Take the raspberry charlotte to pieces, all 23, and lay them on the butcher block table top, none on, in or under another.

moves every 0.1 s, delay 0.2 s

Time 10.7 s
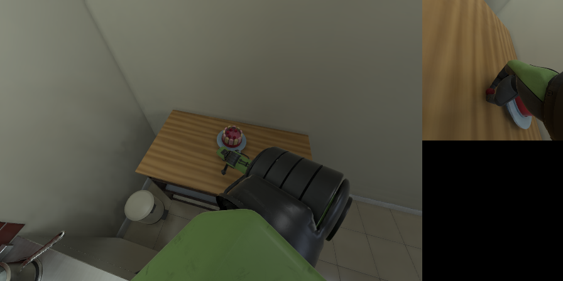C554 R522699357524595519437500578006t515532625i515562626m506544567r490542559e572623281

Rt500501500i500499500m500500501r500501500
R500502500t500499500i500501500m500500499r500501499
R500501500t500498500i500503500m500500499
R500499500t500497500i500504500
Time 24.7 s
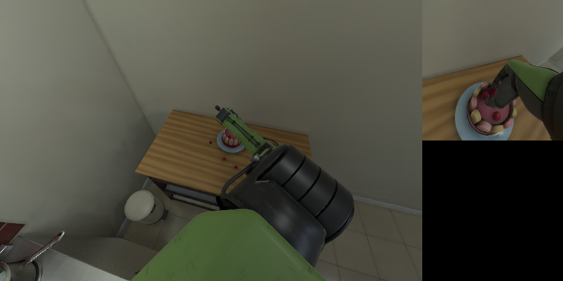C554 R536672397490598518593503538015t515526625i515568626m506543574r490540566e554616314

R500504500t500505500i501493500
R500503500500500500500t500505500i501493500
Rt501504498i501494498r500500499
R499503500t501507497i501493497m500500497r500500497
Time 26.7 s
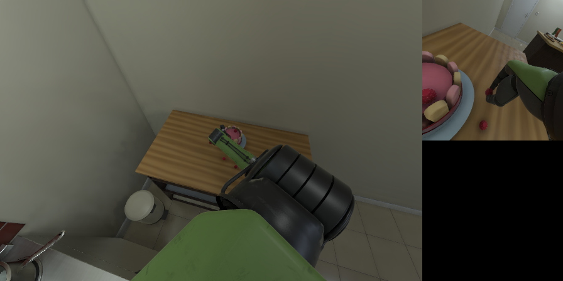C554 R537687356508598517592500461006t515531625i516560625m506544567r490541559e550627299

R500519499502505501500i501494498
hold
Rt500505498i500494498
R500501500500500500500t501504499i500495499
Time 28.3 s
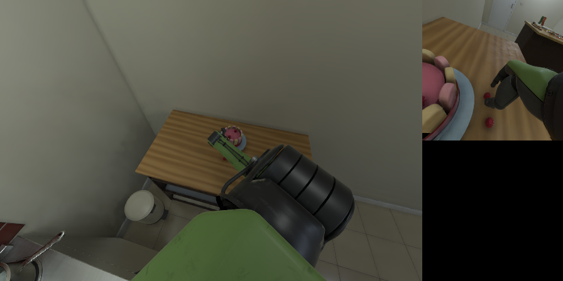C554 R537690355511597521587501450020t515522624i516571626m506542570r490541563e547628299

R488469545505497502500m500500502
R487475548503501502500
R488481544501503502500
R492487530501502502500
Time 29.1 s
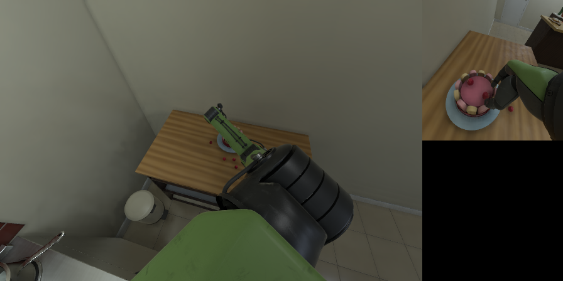C554 R530669382503594533590512457021t515521624i515572626m507543574r490541566e543620314

R502511504500500500500t500505500i500493499
R504520507500500501500
R504519506t500505500i500494500
R502513503500500501500t499504500i500496500
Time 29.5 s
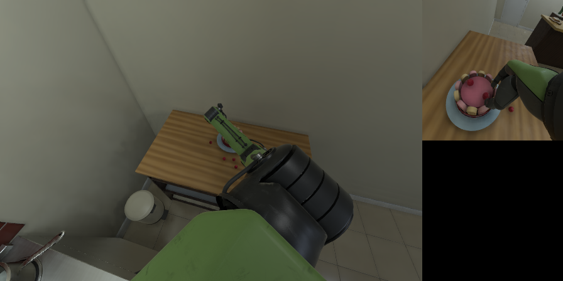C554 R530671383503594533590512457020t515522624i515571626m507543574r490541566e542620315

R500508500t499504500i500496500
Rt500504500i501495500
Rt500504500i500496500
Rt501500500i499500500
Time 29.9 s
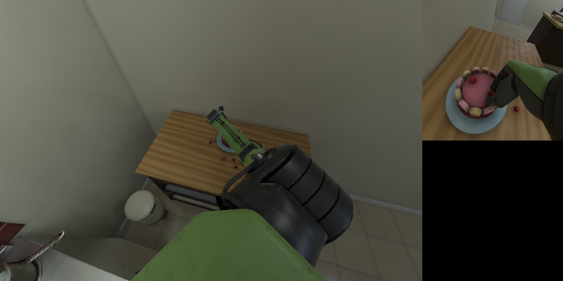C554 R531676384501594533589514457010t515528624i515563625m507543574r490541566e541620315

Rt500504499i500497499m500500499
Rt501506498i501496498m500500497r500500497
R500501500i501495499
R501487497501501498500t500506499m500500497
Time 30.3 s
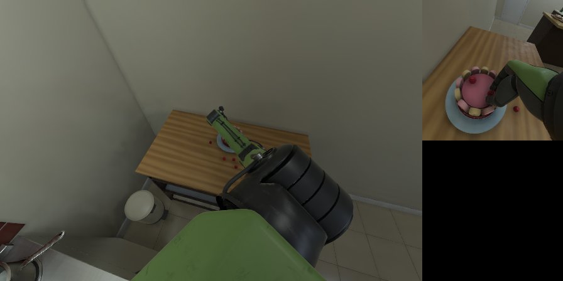C554 R531677384501594533589514457008t515529625i516561625m507543574r490541566e541620315

R505474490502501496500m500500497r500500497
R515482474503498494500t500505499m500500497
R525501458502496493500m500500497r500500497
R531517449500498493500
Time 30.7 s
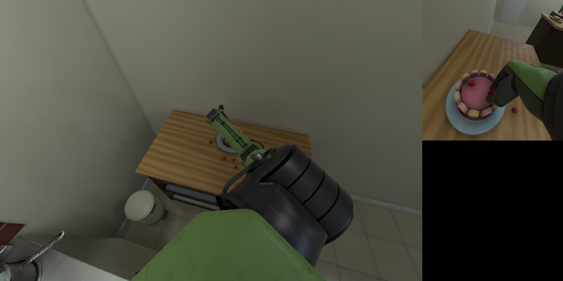C554 R532671382504594534589512457006t515531624i516560625m507543570r490541562e544620314

R530526451497502494500m500501498r500501499
R523534461493508494500
R515539474491513495500
R508541485494512498500
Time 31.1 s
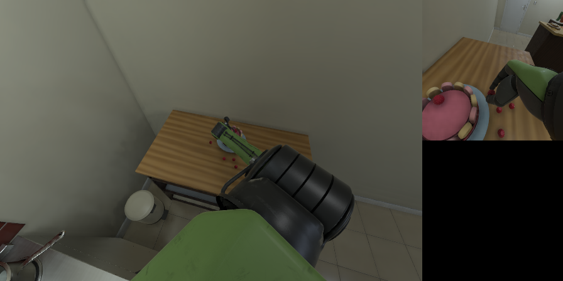C554 R544676364512593535591504459006t515531624i516560625m507544567r490541559e558623301

R504539492498507501500
R502532496500503503500
R501524498502501503500
R500513499
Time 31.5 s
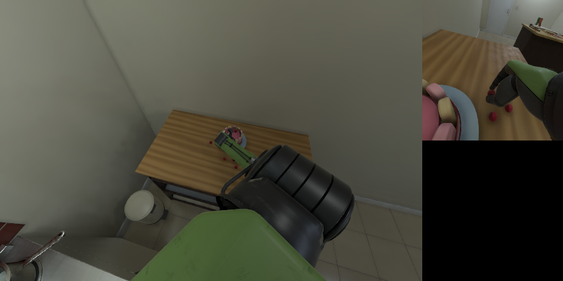C554 R549693355519595524584497446007t515531624i516560625m507544567r490542559e553626297

hold
R499501500500500500500
R499501500
Rt499503499i500496499
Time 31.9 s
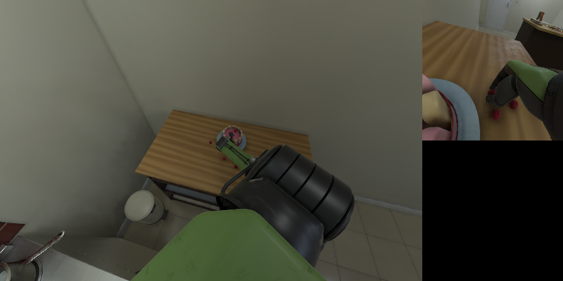C554 R549699355517595526583500445006t515531624i516561625m507544567r490542559e551627297

R500501500t500501500i500499500
R500502500t500499500i500501500
R500501500t500498500i500502500
R500499500t500496500i500504500
R500488500499500498500t500495500i500505500
R500476501499499497500t499492500i499510500m500499503r500499503
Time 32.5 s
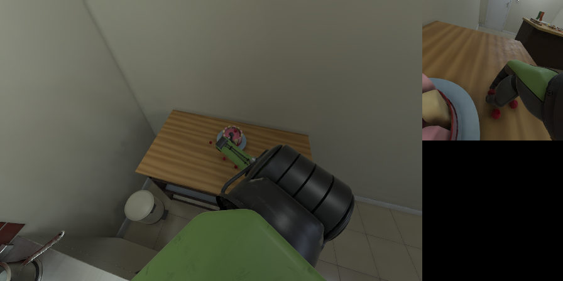C554 R549699355517595526583500445008t516530624i516562625m507544567r490542559e551627298

R499466501501497497500i499507500m500498504r500499505
R499462503503495498500m500499504r500499505
R498458511506491500500t500499500i500501500m499500504r500500504
R496458523509488501500m499501504
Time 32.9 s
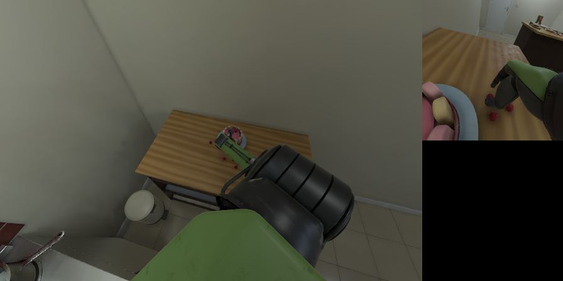C554 R549691355519595526584498446019t515523624i515571626m507543569r490541562e554626297

R492464538508493502500m500500502
R489472550505501502500m500501502
R488481552501508502500
R489488546497512502500
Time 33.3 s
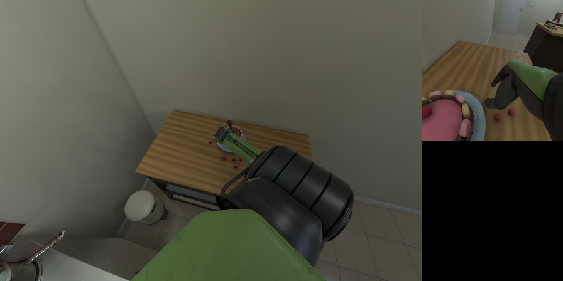C554 R547674365514591538590503457021t515522624i515572626m506543573r490541566e560622301

R492493534495513502500
R494495526495512503500
R495500524498507505500
R495504526501502506500
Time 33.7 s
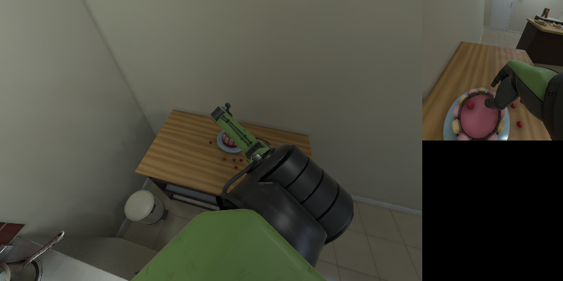C554 R543668383517593533583505444021t515522624i515572626m506544574r490541566e546617317

R496504518502499504500
hold
R500500501501500500500
hold
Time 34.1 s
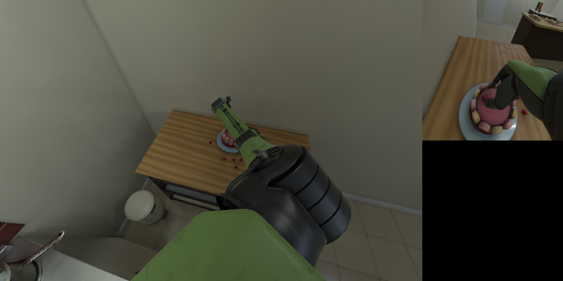C554 R541669393513594531579509439021t515522624i515572626m506544574r490541566e537611326

hold
R502510504500500501500t500504500i500495500
R504519506500500502500
R503519505500500502500t500504500i500494500
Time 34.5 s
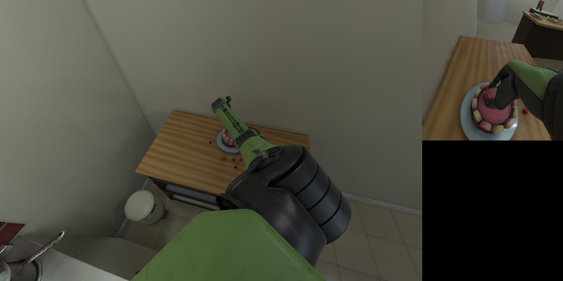C554 R541669394513594532579510439021t515522624i515572626m506544574r490541566e537611326

R501514503501500502500t500504500i500494500
R500508501i500494500
Rt500503500i500495500
Rt500503500i500495500
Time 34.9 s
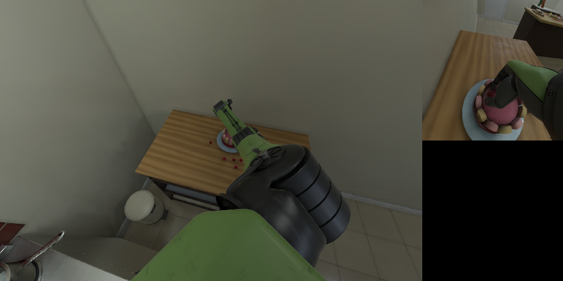C554 R542676395510594532578512439013t515526624i516565626m506544574r490541566e534610327

Rt500504500i500495500
Rt500499500i500498500
Rt500504499i500496498m500500499r500500499
Rt501506499i501495498m500500497r500500497
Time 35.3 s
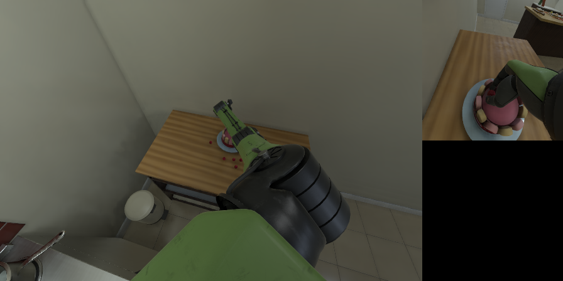C554 R542676396510594532578513439008t515529624i516560626m506544575r490541566e534610328

Rt501508498i501494498
R500500500i501495499m500500497r500500497
R503486500498500498500t500506499m500500497r500500497
R511474498496499496500m500500497
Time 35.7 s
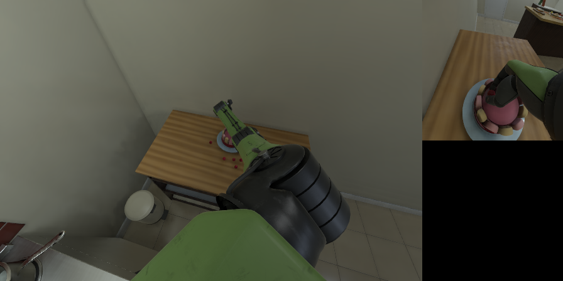C554 R542677396510594532578513439007t515529624i516559625m506544572r490541563e534610328

R531482494495497493500t500504499m500500497r500501498
R550502488494494491500t500505499i500495499
R559516486494490491500i500496499
R558524487495487492500
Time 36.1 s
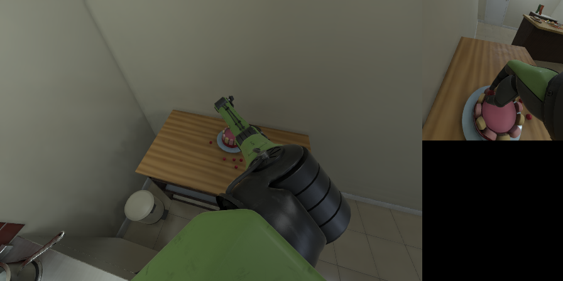C554 R548670394514595528580505440007t515529624i516559625m506544569r490541560e540609327

R547533489497484495500
R535540491498481499500
R521542494500480502500
R511539496502482504500
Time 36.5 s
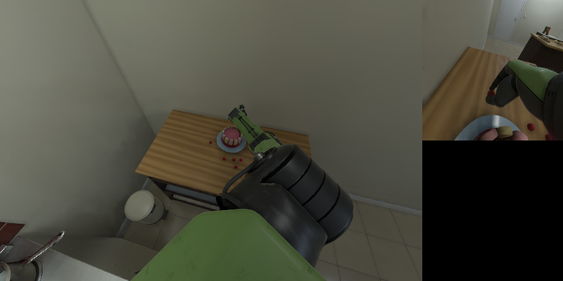C554 R571680389520595525589493456007t515529624i516559626m506544568r490542560e552612321

R504532498503487505500i501495499
R501525499502491505500t501506498i501494498
R500514500m500500499
Ri501495498
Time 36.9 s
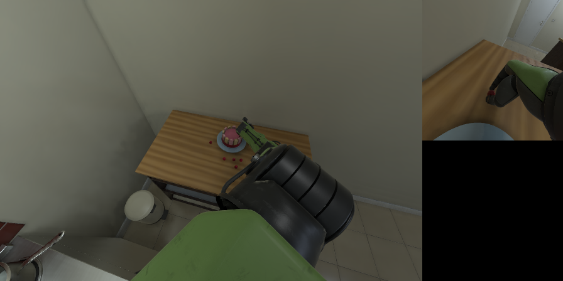C554 R577696388509595529598498479007t515529624i516559626m506544568r490542560e556616314

Rt500504500i501496499
Rt500505499i501495498
Rt499504500i500496499
R499501500t500501500i500498500
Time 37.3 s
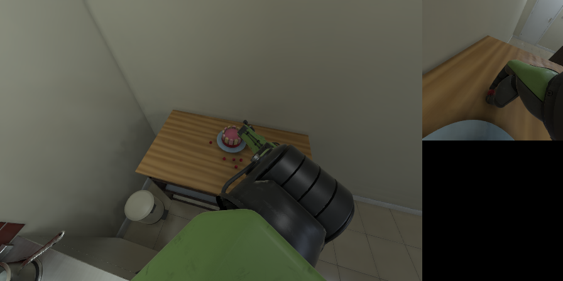C554 R577699388505595530599500483007t516530624i516559626m506544567r490542560e556616314

Rt500499500i500501500
Rt500497500i500502500
R500499500t500496499i500503499
R499490500500500498500t500495500i499505500
R498479500500501496500t500491500i499511500m500499503r500499503
R493468499500503495500t500495500m500498504r500499504
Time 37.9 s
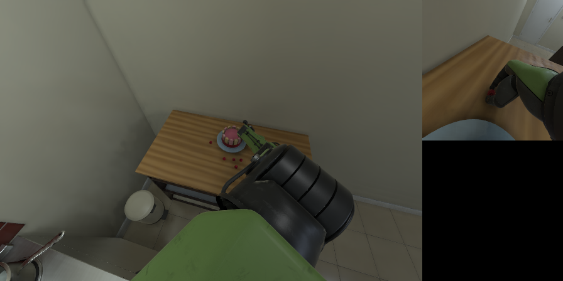C554 R577699388505595530599500483010t516528624i516561625m506544567r490542560e556616314

R486462498500505495500t500498500m500499504r500499505
R476459497501505496500m500499503
R468459496502504498500m500500502
R460461493503502500500m500500502r500500501
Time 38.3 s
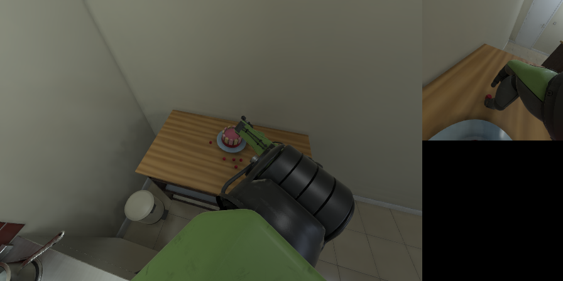C554 R574688387513594530598494479021t515521624i515572626m506543571r490541564e560615312

R456465492504502503500i500499500
R459480493504501505500m500501501
R467496495503500506500m500501501
R481503497501500505500
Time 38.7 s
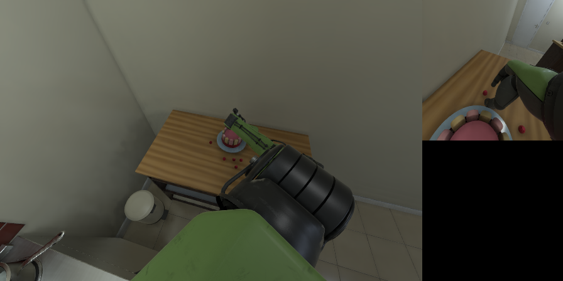C554 R559671385514593534597494475021t516522624i515572626m506543573r490540566e562615311

R492503500
R498501501
hold
hold
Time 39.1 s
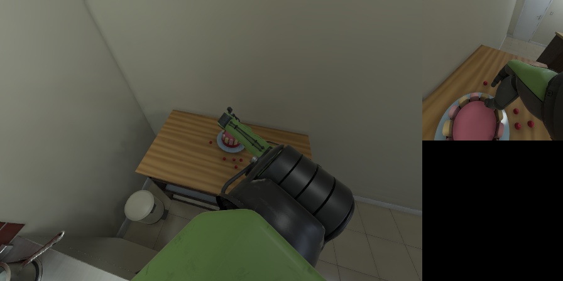C554 R550670384508593537597501475021t516522624i515572626m506543574r490540566e559617310

hold
R501508505500500501500t500504500i500495500
R503517510499500502500
R503517509499500502500i500494500
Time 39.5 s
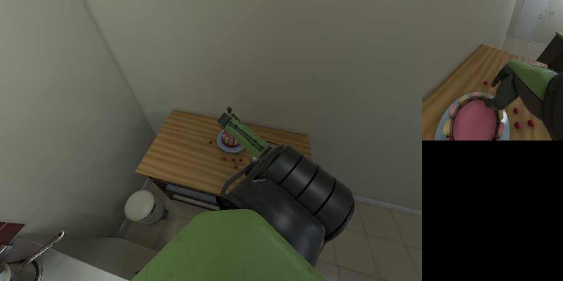C554 R549671384508593536597501475021t516522624i515572626m506543574r490540566e559617311

R501512504500500502500t499503500i500494500
R500506501t499503500i500494500
R500502500t499503500i500494500
Rt500503500i501494500
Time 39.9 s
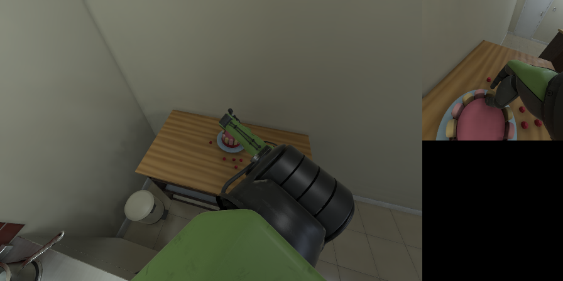C554 R550677387505593536597504475012t515526624i515564626m506543574r490540566e556618312

R500501500t500504500i501494500
Rt500504500i501494500
Rt499504500i500494500
Rt499505500i500494499
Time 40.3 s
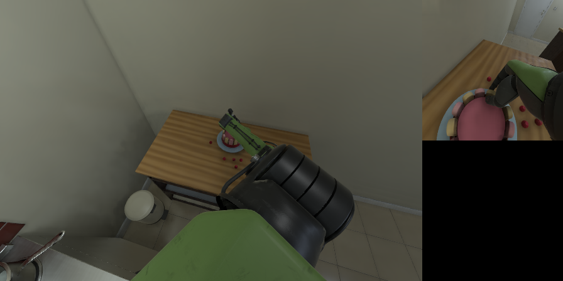C554 R550677387505593536597505475006t516529624i516557626m506544574r490540566e555618312

Rt499505500i500498499
R502499500t499504499i501494498
R502484500500500497500t500506498i502491497m500500497r500500497
R502468498500499495500
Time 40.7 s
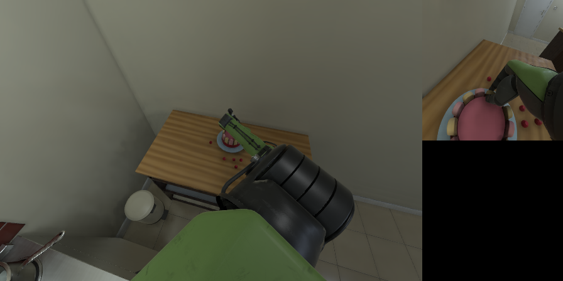C554 R550677387505593536597505475004t516531625i516555626m506544574r490540566e555618312

R501460492496493493500t501507498i501492498m500500497
R503464482491488491500m500500497r500500497
R507485471485485490500m500500497
R510507462480484491500m500500497r500500497
